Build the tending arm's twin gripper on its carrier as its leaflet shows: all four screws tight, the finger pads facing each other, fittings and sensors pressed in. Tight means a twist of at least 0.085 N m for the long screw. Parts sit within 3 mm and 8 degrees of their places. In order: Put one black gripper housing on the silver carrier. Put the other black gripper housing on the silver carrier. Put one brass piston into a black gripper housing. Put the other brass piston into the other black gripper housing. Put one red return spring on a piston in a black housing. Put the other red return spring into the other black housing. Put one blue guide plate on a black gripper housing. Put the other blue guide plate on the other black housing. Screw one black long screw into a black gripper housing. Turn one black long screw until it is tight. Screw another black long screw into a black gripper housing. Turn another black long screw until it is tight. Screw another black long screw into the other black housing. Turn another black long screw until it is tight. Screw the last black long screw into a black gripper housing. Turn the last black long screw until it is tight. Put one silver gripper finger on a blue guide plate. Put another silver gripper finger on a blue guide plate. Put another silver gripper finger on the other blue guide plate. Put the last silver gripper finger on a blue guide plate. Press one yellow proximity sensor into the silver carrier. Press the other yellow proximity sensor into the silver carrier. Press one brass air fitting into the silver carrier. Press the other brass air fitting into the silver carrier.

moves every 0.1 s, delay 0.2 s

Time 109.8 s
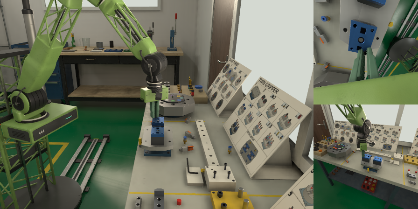C521 R498611491500600501403501475008e421467521

R500500500500541500500
R501500500500541499500
R501500499500541500500
R500500499500540500500
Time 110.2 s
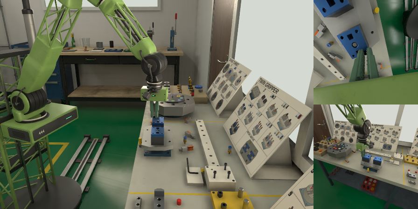C521 R498612491501600501404501529008e421467521

R500500500500540500500
R500500500500541500500
R500500500500541500500
R500500500500540500500
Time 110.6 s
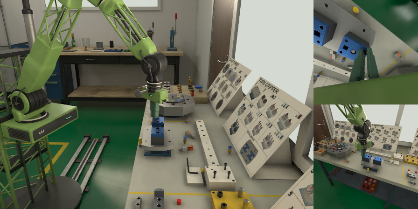C521 R497612491501600500440501580008e421467521

R500500500500539500500
R500500500500538500500
R500500500500525500500
R500500500500509500500
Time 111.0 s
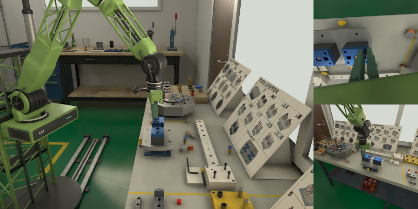C521 R496612492501600499495501600008e421467521

hold
hold
R500499500500483500514
R500499500499465501507
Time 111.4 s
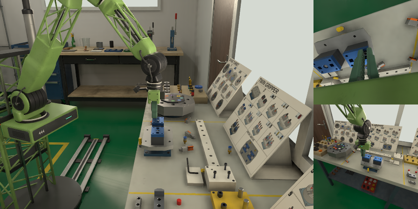C521 R496612492501600499500501600008e421467521

R499499500499459500500
R500500500500459500500
R500500499500459500500
R500501500500459500500
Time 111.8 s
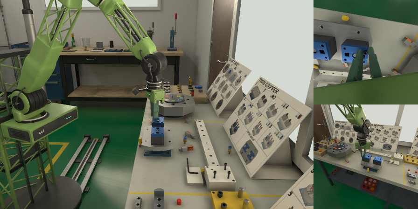C521 R496611491501600499449501586015e421467521

R500500500500459500500
R500500500500460500500
R500500500500460500500
R500500500500461500500
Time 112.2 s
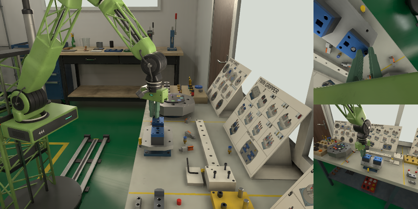C521 R498611491501600500405501532015e421467521

R500500500500461500500
R500500500500461500500
R500500500500461500500
R500500500500461500500
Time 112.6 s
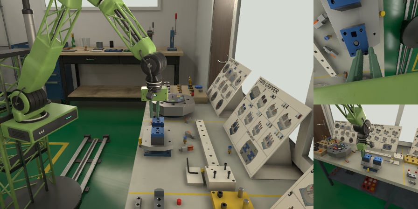C521 R498611491501600501404502473015e421467521

R500500500500461500500
R500500501500461500500
R500500501500461500500
R500500500500461500500
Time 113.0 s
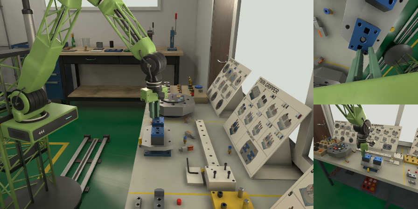C521 R499611492501600501436502423015e421467521

R500500499500462500500
R500500500500462500500
R499500500500461500500
R500500500499461500500
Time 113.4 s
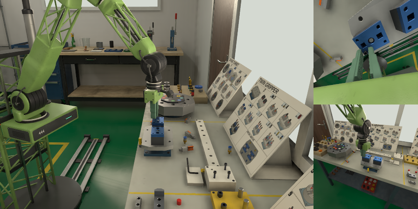C521 R499611493500600502490502401015e421467521

R500501500499461500500
R500500500500461500500
R500500500500461500500
R500500500500460500500
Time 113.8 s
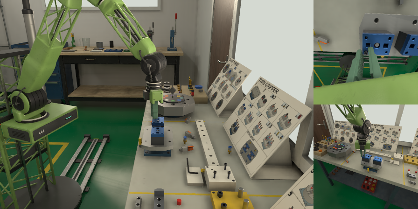C521 R499611494500600501541501409015e421467521

R499500500500459500500
R500500500500459500500
R500500500500459500500
R500500500500459500500
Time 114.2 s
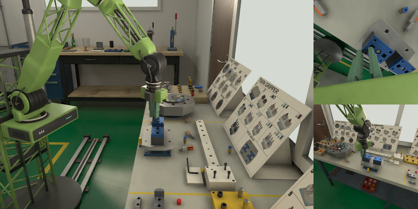C521 R498611494499600500587501450015e421467521

R500500500500460500500
R501500500500460500500
R500500500500459500500
R500500500500459500500
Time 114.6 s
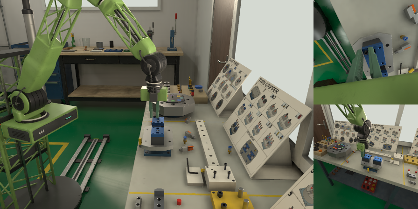C521 R497611494499600500598501518015e421467521

R500500500499459500500
R500500500500459500500
R500500500500464500500
R500500500500480500500
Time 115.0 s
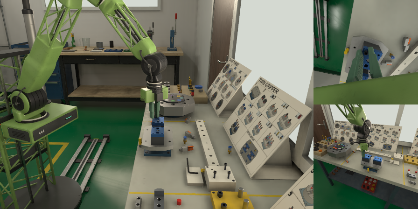C521 R496611493499600499574501567015e421467521

hold
R500500500
hold
R500500500500505500485
R501500500500521500500
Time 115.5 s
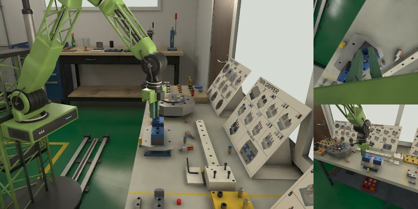C521 R496611493499600499561501579015e421467521

R501501500500535500500
R501501499500540500500
R501501499500541500500
R501501500500542500500
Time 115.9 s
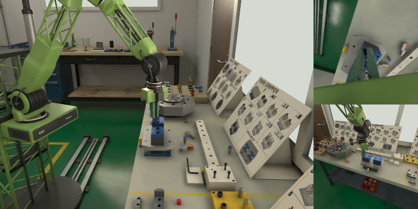C521 R496611494499600499586501552009e421467521

R501501500500542500500
R501501500500541500500
R501501499500541500500
R501500499500541500500
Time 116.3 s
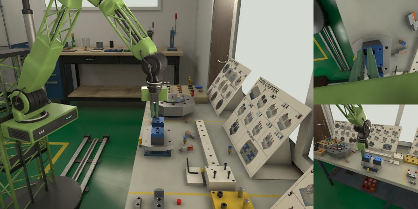C521 R497611494499600500600501491008e421467521

R501500499499541500500
R501500499499541500500
R501500500500541500500
R501500500500541500500
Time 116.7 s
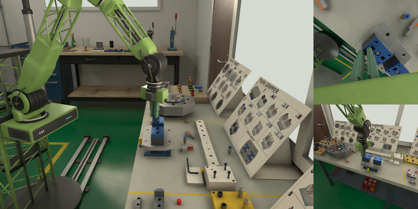C521 R498611494499600500570501429008e421467521

R501501499500541500500
R500501499500540500500
R500501500500540500500
R500500500500540500500
